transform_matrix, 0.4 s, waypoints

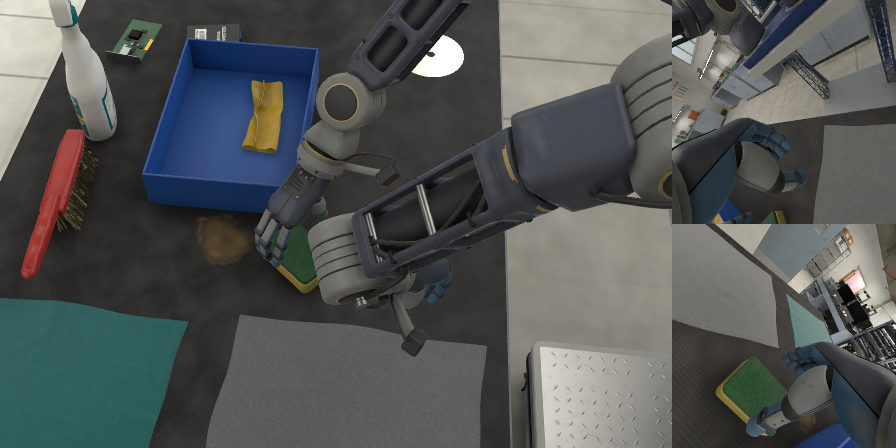R 804 4 69, 0 0 -100, 65 76 0, 81, tips 12 -8 104, 18 87 105, 3 86 105, -11 87 102. L 641 142 153, 1 0 -100, 67 74 1, 30, tips 13 -18 104, 18 -60 105, 3 -61 105, -10 -61 102. Camera 698 624 953, 5 -59 -80, -99 -11 1
right matrix: -0.758 0.652 -0.003 0.804 0.652 0.758 -0.002 0.004 0.002 -0.003 -1.000 0.069; gripper: 0.081; thumb: 0.012 -0.008 0.104; index: 0.018 0.087 0.105; middle: 0.003 0.086 0.105; ring: -0.011 0.087 0.102
left matrix: -0.742 0.670 0.008 0.641 0.670 0.742 0.001 0.142 -0.005 0.006 -1.000 0.153; gripper: 0.030; thumb: 0.013 -0.018 0.104; index: 0.018 -0.060 0.105; middle: 0.003 -0.061 0.105; ring: -0.010 -0.061 0.102

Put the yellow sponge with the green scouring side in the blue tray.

right matrix: -0.757 0.652 0.042 0.804 0.653 0.755 0.051 0.002 0.002 0.066 -0.998 0.057; gripper: 0.080; middle: 0.003 0.086 0.106; ring: -0.011 0.086 0.102
left matrix: -0.742 0.670 0.007 0.640 0.670 0.742 0.001 0.142 -0.005 0.006 -1.000 0.153; gripper: 0.031; thumb: 0.012 -0.017 0.104; index: 0.018 -0.059 0.106; middle: 0.004 -0.061 0.105; ring: -0.011 -0.060 0.102
